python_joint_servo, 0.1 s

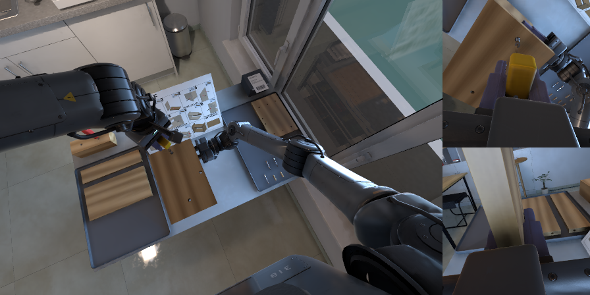R joints 37 13 -63 39 -50 56 -1, 466 39 207, 0 100 2, 100 0 0, 20. L joints 128 8 -135 106 -42 26 -146, 462 59 437, 0 -2 -100, 49 -87 2, 26. Torso joints 655. Base. Camera 208 -21 960, 30 -13 -94, -40 -92 0
right.servo_j([0.643, 0.223, -1.097, 0.678, -0.879, 0.970, -0.021])
right.gripper.move(0.020)
left.servo_j([2.225, 0.135, -2.358, 1.849, -0.740, 0.454, -2.550])
left.gripper.move(0.026)
torso.move(0.655)
base.move(0.000, 0.000, 0.000)

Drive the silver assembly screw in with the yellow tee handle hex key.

right.servo_j([0.644, 0.222, -1.092, 0.677, -0.881, 0.960, -0.015])
right.gripper.move(0.000)
left.servo_j([2.168, 0.179, -2.281, 1.835, -0.844, 0.419, -2.352])
left.gripper.move(0.000)
torso.move(0.656)
